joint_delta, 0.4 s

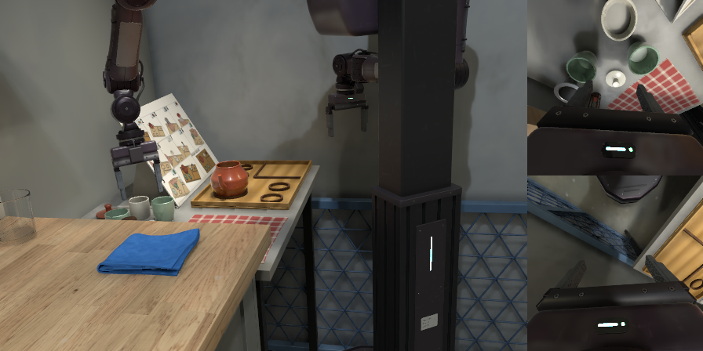R joints -4 1 -14 99 0 -95 13, 421 -137 132, 0 0 -100, 0 100 0, 110. L joints 61 81 -109 79 -52 6 -90, 264 549 102, -19 -3 -98, 1 -100 3, 81. Torso joints 931. Base. Camera -1028 701 515, 89 -33 -30, -37 -93 -7

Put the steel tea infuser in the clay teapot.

R500500501500500500500500 L436480484331533613483511 B500500500
